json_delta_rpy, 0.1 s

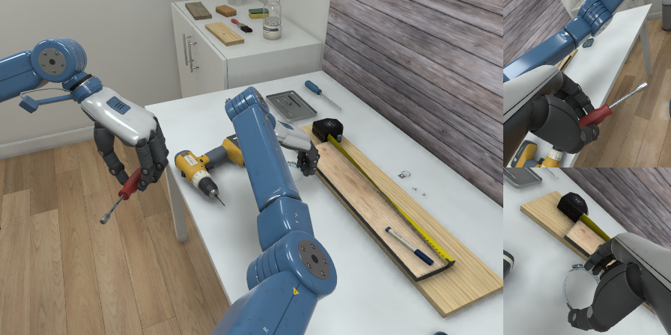R 990 -132 66, -1 -3 -100, 75 -66 1, 89, tips 21 13 177, 29 123 178, 6 123 178, -17 116 173, -39 118 155. L 643 109 230, -8 -1 -100, -12 99 0, 23, tips 22 -45 175, 30 -90 178, 6 -90 177, -18 -89 174, -40 -89 155. Camera 130 -368 787, 72 28 -63, 37 -93 0

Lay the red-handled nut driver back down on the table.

{"right": {"position": {"x": -0.4, "y": -0.3, "z": -9.4}, "grip": 0.54}, "left": {"position": {"x": -0.7, "y": 3.3, "z": -3.4}, "rotation": {"roll": 0.0, "pitch": -1.4, "yaw": -1.7}, "grip": 0.06}}
